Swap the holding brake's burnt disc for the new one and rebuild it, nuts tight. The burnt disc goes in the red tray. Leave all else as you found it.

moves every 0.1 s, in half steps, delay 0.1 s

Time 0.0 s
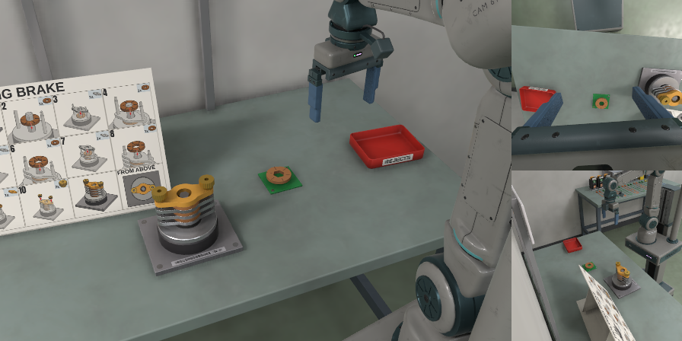C538 R535632460500600500415500448110e571564380

hold
R480506490500502500500
R449516474500504500500
R419528463500506500500
R405534461500506500500
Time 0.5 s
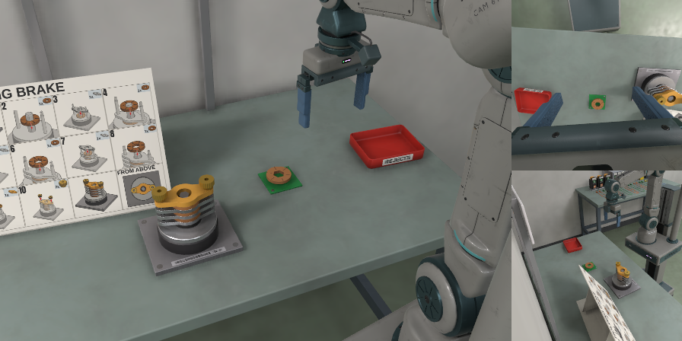C538 R529634457500600500414500450110e571564379

R399536461500506500500
R400538458500506500500
R399536455500506500500
R397532454499506502500
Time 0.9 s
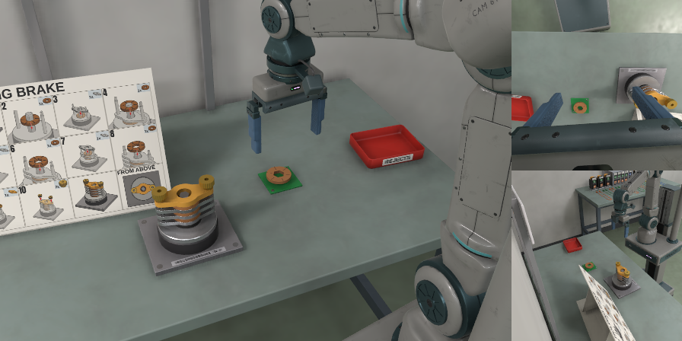C538 R510641449501600500412501453110e568564384

R394532456499506502500
R396536456499506502500
R398538457499506502500
R400538458502506501500
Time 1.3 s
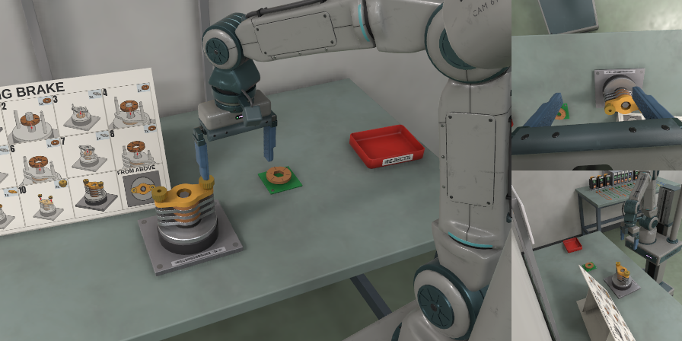C538 R486649439500600500409500458110e560566393

R417532465502506501500
R440522476499506502500
R470510489
R490504497499502502500
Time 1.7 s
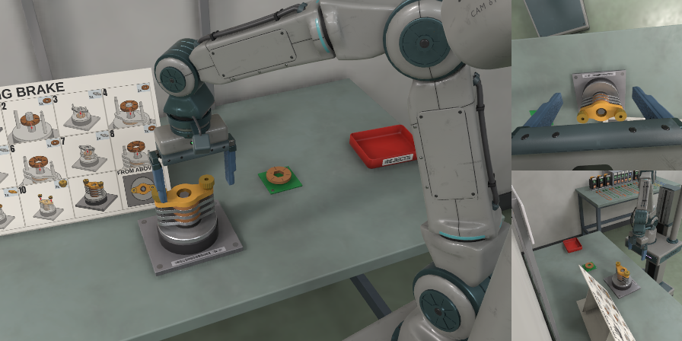C538 R471655432500600500408500462110e550569401

hold
hold
hold
hold
R502502515500540500460
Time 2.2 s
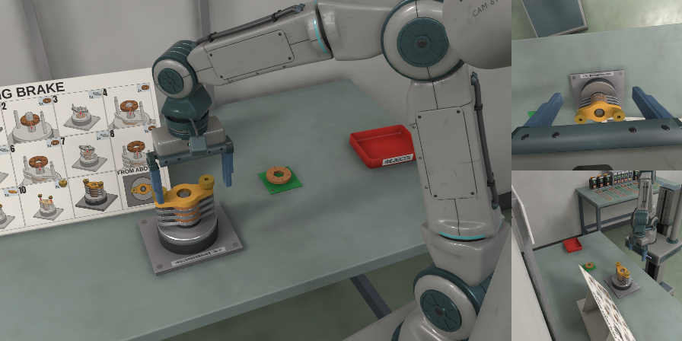C538 R470655432500600500407500462110e549569402

R505506533500580500460
R508512548500598500460
R510514557500598500471
R509516561500598500500
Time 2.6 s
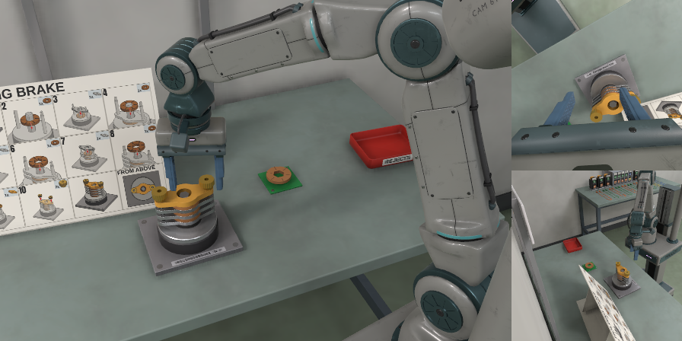C538 R471657438500600500400500507068e547570403

R506516562500598500500
R504520562500598500500
R506524558502598501500
R504536549502598501500
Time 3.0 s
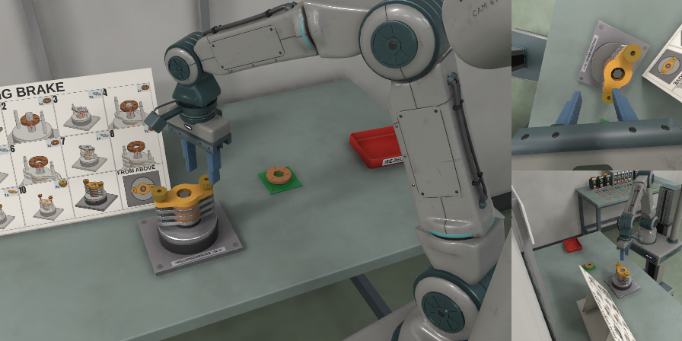C538 R473660450500600500429500571048e544572407

R504544537502598501500e480514519
R501544519500594500500
R500536506500590500500
R498528499500586500500
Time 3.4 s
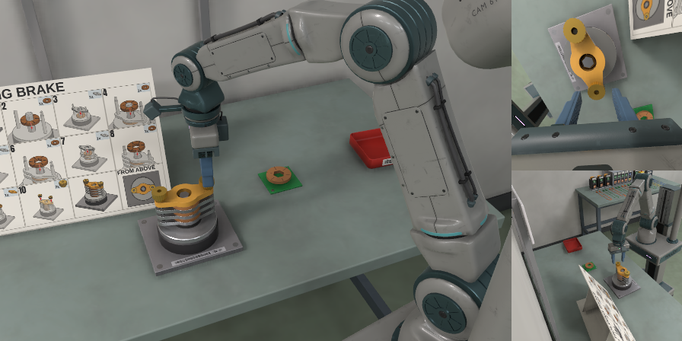C538 R474669458500600500492500600048e539575410

R500520500502580501500
R502512501502552501500
hold
hold
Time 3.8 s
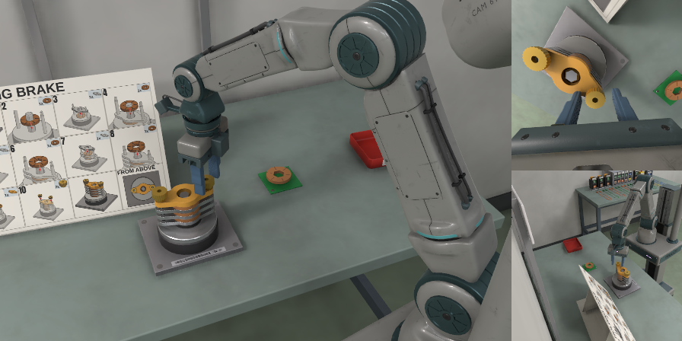C538 R474673457500600500544500590048e536576409

hold
R499498498
R497498495500500500460
R499498498500500500460
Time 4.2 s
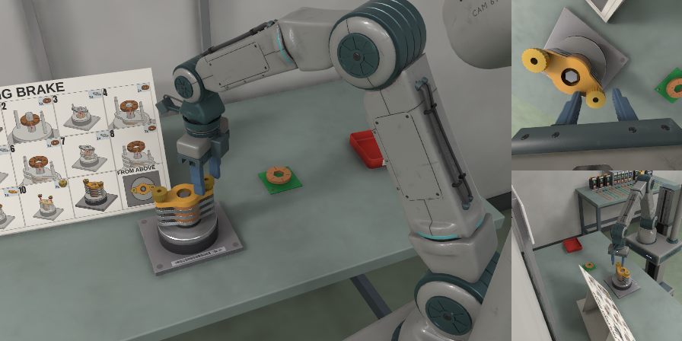C538 R474673457500600501545499589048e536576409

R500500500500500500467
hold
R500500500500492500500
R501500498500450500500
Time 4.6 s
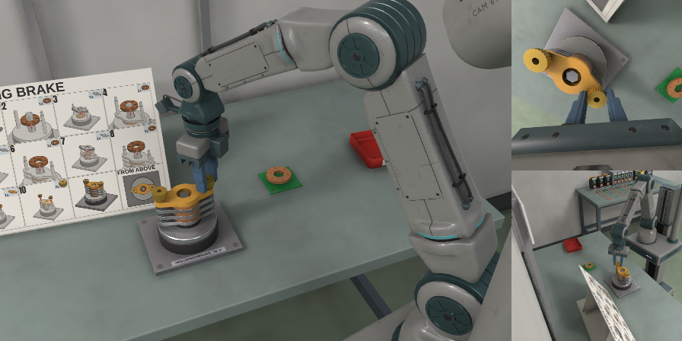C538 R474673457500600501544499590029e536576409

R501498498500404500500
R500498500500380500500
R500498500500376500500
R499498498498374499500
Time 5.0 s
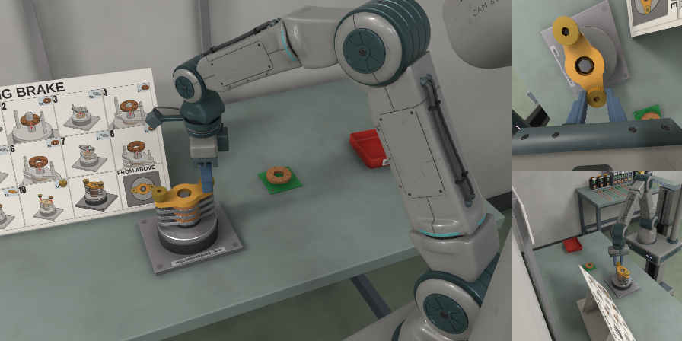C538 R474673457500600501490499600028e538576411

R499498498498374499500e517504526
R499498498500374500500
R501498498500376500500
R499500496501376498500
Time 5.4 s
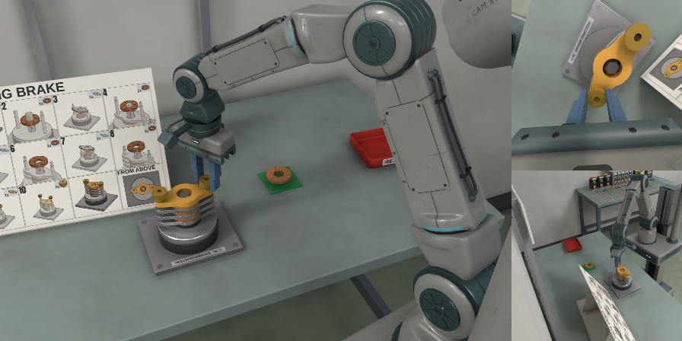C538 R473673458500600500416499554028e541577415

R499500496501376498500
R501500496498376499500
R501500496499376498500e518508530
R501500496499376498500
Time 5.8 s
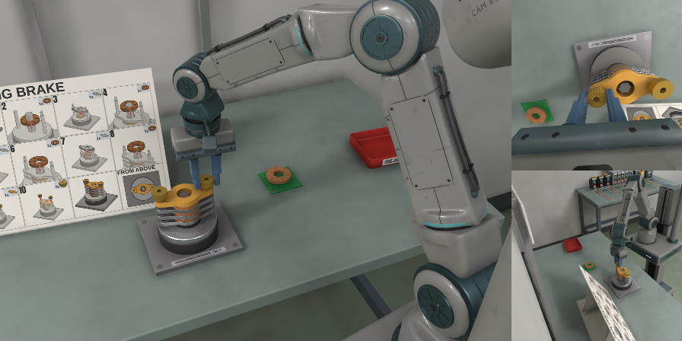C538 R472673458499600501409500458028e544577419

R501500496499376498500
R501500498501376498500
R501500498501376498500
R501500498501376498500
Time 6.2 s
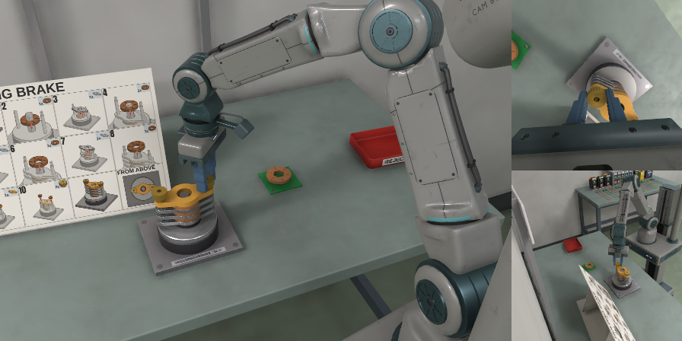C538 R472673458500600500477500403028e547579425

R501498498501376498500e521518535
R501498498500376500500
R501498498500376500500
R501498498500376500500
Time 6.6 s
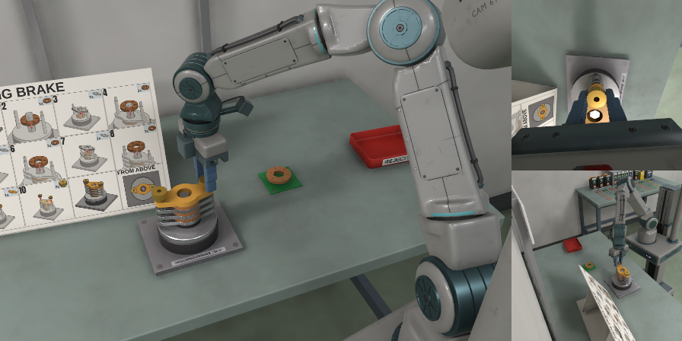C538 R472673457500600500562500421028e551583432

R501498498500376500500
R501498498500376500500
R501498498500376500500e520534546
R500498500500376500500
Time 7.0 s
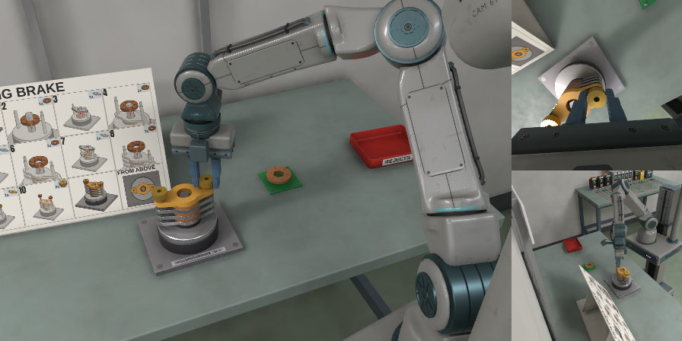C538 R473673456500600500600500499028e555587440

R500498500500376500500
R500498500500376500500
R500498500500380500500
R500498500500402500500
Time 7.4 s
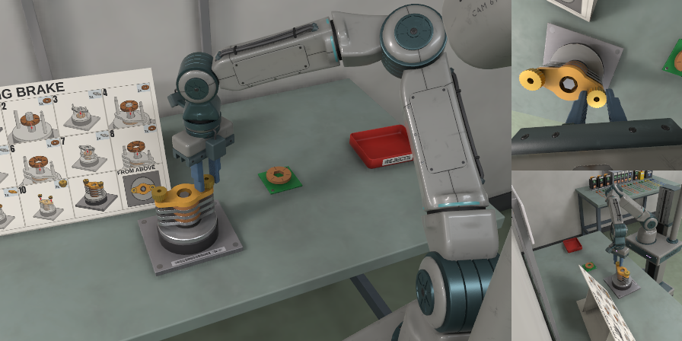C538 R474673457500600500563500578028e559595449

R498498499500432500516e503528524
R498498499500464500500
hold
hold
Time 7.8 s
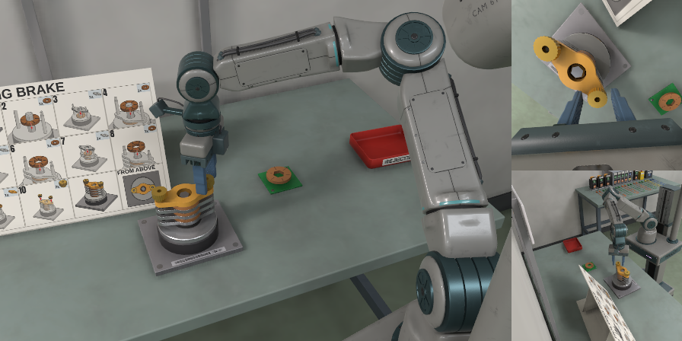C538 R473672457500600500525500597044e560600454

hold
hold
R500502500500550500500
R500502500500600500500
R501498498500622500500
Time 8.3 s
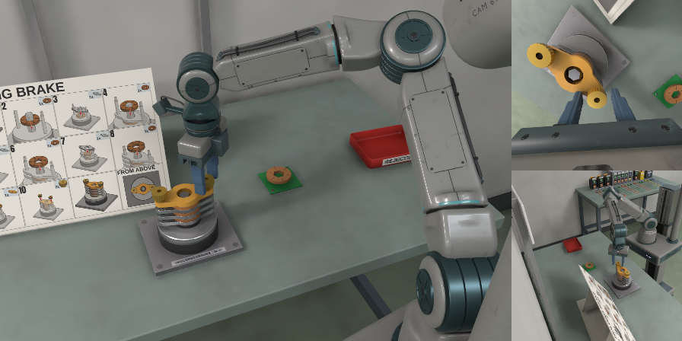C538 R474673457500600500537500593044e560599453

R501498498500624500500e486462462
R500498500500624500500
R502500501500624500500
R502498499500624500500
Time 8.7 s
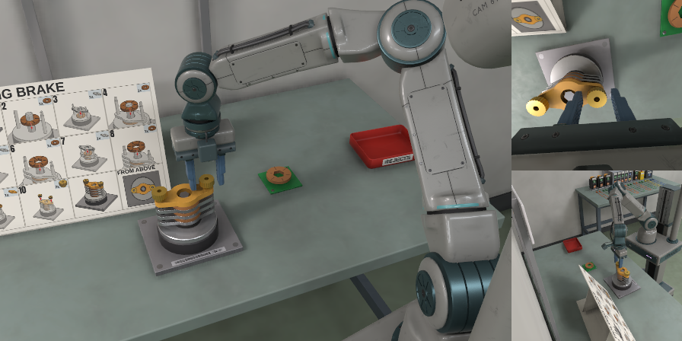C538 R473673456500600500598500519044e557591445

R502500501500624500500
R499500502500624500500
R500500500500622500500e483480466
R501498498500622500500
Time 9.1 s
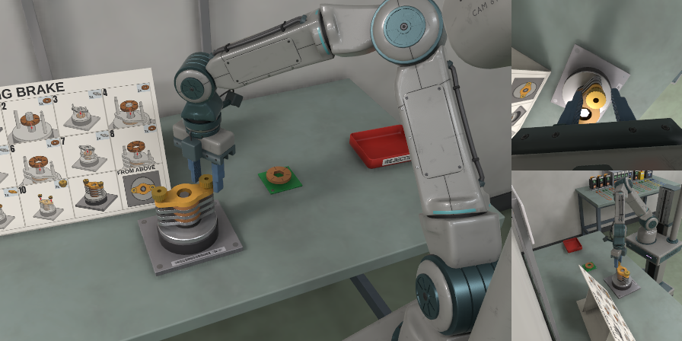C538 R472673457500600500576500434044e553584435

R500500500500624500500
R500498500500624500500
R500498500500624500500
R500498500500624500500
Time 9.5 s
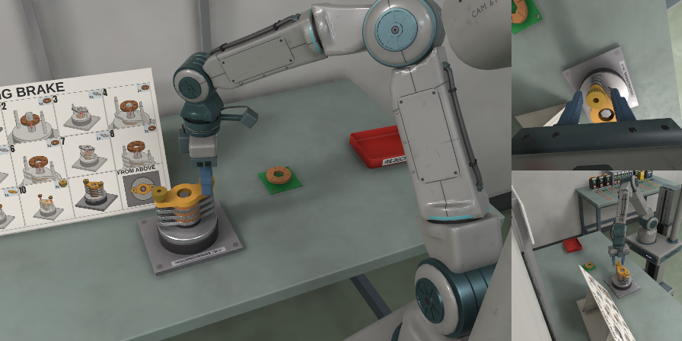C538 R472673457500600500496500400044e549580428

R501500498500624500500e484490476
R500500500500624500500
R501500502500624500500
R499500502500622500500
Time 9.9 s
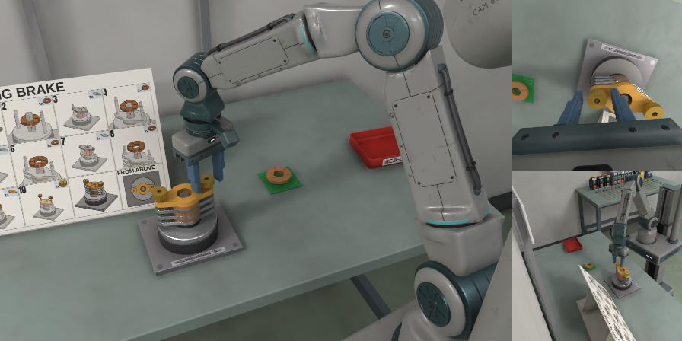C538 R473673458500600500419500441044e546578422

R500500500500622500500
R500500500500624500500
R500500500500624500500
R500500500500624500500e489498482
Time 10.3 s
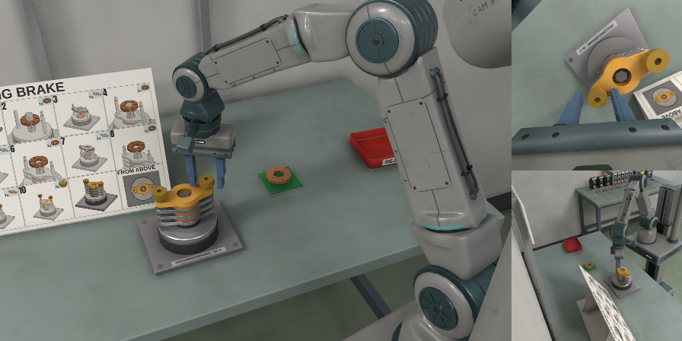C538 R473673458500600500403500526044e542577417

R500500500500624500500
R500500500500624500500
R501500498500624500500
R502500499500624500500
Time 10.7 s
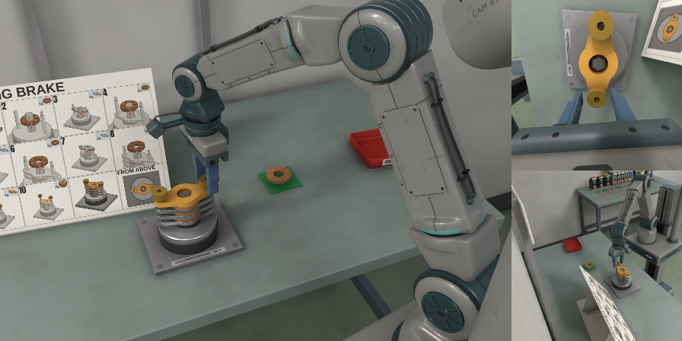C538 R474673457500600500460500592044e539576413

R502500501502620501500
R500500500502596501500
R500500500500568500460
R502500501500536500460
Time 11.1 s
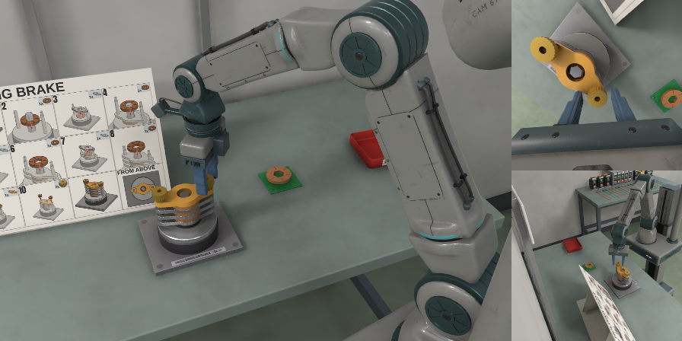C538 R474673457500600500535500594044e536576409

R500500500500512500460
R500500500500500500490
R500500500500500500490
R500500500500500500490
hold
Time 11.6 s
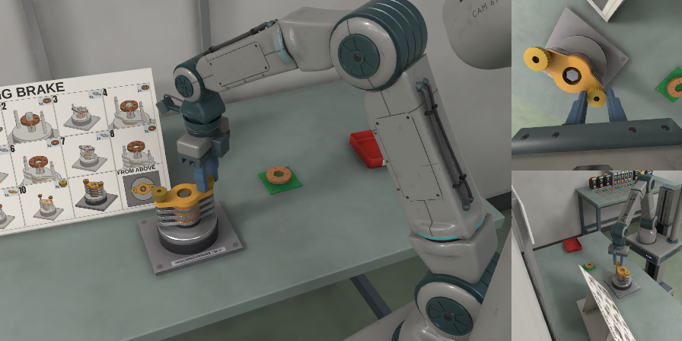C538 R474673457500600500545500589028e536576408

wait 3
R500500500500450500500e509500513
R500500500500400500500
R498500499500376500500
R499500498500376500500
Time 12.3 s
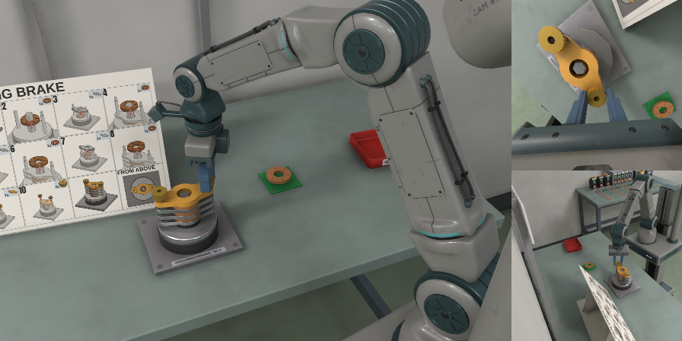C538 R474673457500600500501500600028e537576410

R499500498500376500500
R501500498500376500500
R501500496500376500500
R501500496500376500500e517504526
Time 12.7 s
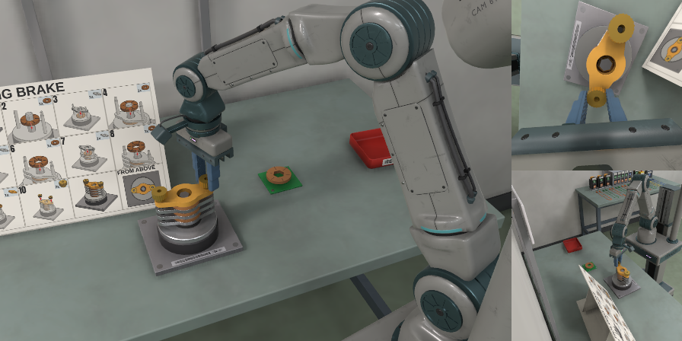C538 R474673458500600500422500563028e540576414

R501498496500376500500
R501498496500376500500
R501498496501376498500
R503498497501374498500
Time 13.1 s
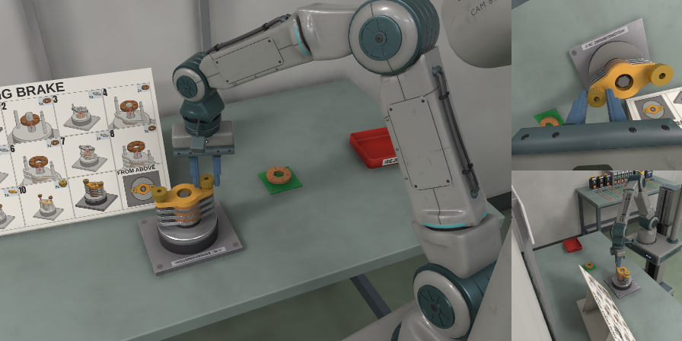C538 R473673458500600500402500479028e543577419

R504498495498374499500
R504498495499376498500e521510529
R504498495501376498500
R503500497499376498500
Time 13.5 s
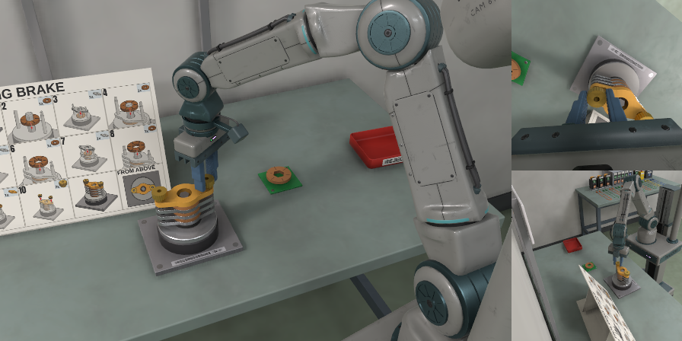C538 R472673458499600500456500410028e547579424

R503500497501376498500
R503498497501376498500
R503498497501376498500e521518535
R503498497500376500500
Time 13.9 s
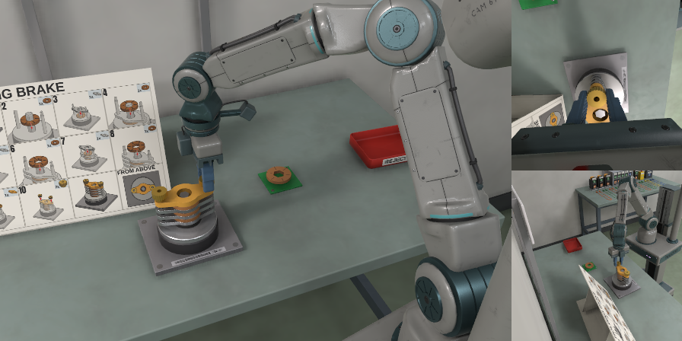C538 R472673457500600500543500410028e550581430

R503498497500376500500
R502498499500376500500
R502498499500376500500
R502498501500376500500e520532546
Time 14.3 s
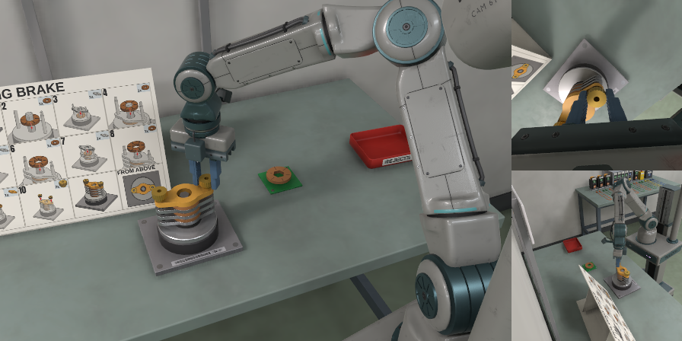C538 R473672456500600500597500477028e554586438

R502498501500376500500
R500498500500376500500
R500498500500376500500
R500498500500380500500e511542541
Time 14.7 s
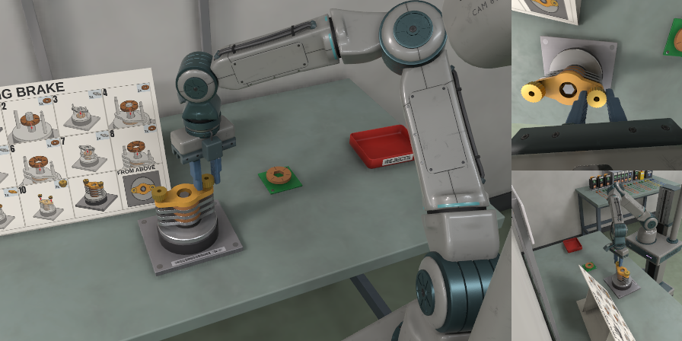C538 R473672456500600500578500562028e558593446

R498498499500404500500
R498500499500432500516
R498500499500464500500
hold
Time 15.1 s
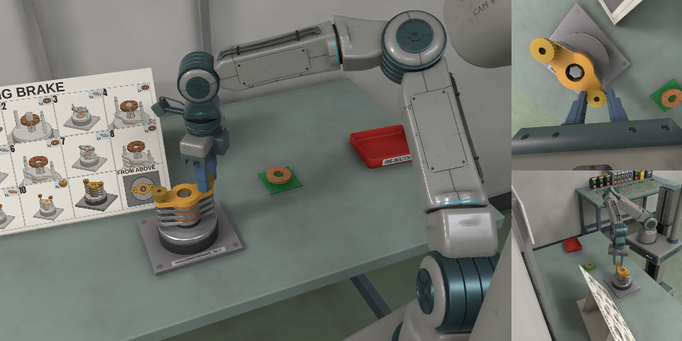C538 R474672457500600500527500596043e560599453

hold
R502500499500500500500
hold
hold
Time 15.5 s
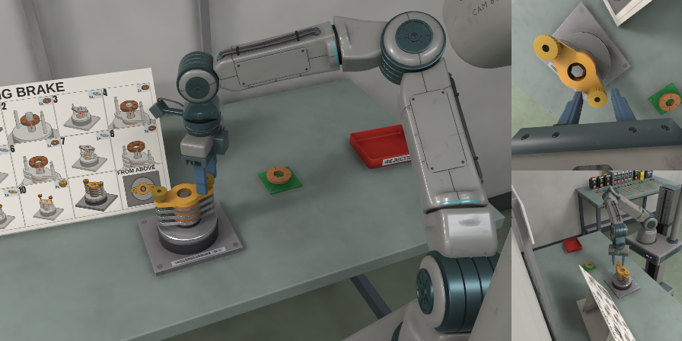C538 R474672457500600500525500597044e560600454

hold
R500500500500550500500
R499498502500600500500
R498498499500622500500e488462463
R500500500500624500500
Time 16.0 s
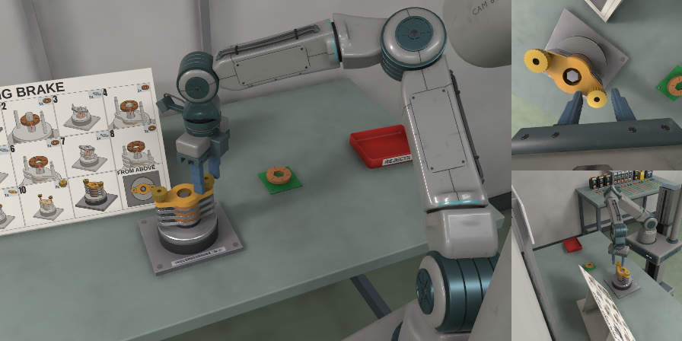C538 R474672457500600500556500583044e559596450

R502500501500624500500
R500498500500624500500
R499498498500624500500e482470461
R500500500500624500500
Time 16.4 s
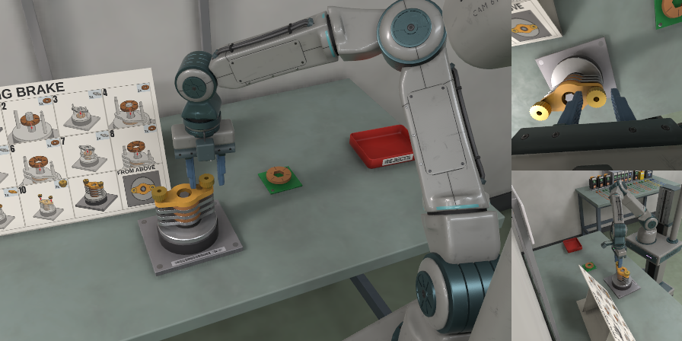C538 R473672456500600500600500508044e556589442

R502500501500624500500
R500498500500624500500
R500498500500624500500
R500500500500624500500e483484468
